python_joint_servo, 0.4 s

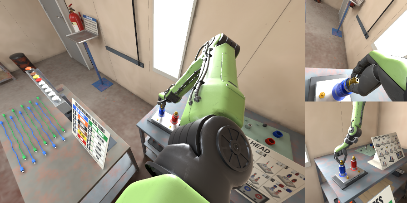R joints -64 104 103 -33 134, 363 -511 989, -2 1 -100, 82 -57 -2, 13, tips 15 31 125, 24 58 125, 6 60 125, -10 43 57. Torso joints 893. Base. Head -52 50. Camera 99 -61 1644, 39 -51 -77, -79 -61 0
arm.servo_j([-1.122, 1.811, 1.798, -0.582, 2.337])
arm.gripper.move(0.013)
arm.move_thumb(0.015, 0.031, 0.125)
arm.move_index(0.024, 0.058, 0.125)
arm.move_middle(0.006, 0.060, 0.125)
arm.move_ring(-0.010, 0.043, 0.057)
torso.move(0.893)
base.move(0.000, 0.000, 0.000)
head.move(-0.909, 0.873)

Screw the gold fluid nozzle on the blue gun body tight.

arm.servo_j([-1.136, 1.806, 1.811, -0.631, 2.585])
arm.gripper.move(0.000)
arm.move_thumb(0.017, 0.039, 0.122)
arm.move_index(0.023, 0.053, 0.124)
arm.move_middle(0.007, 0.056, 0.123)
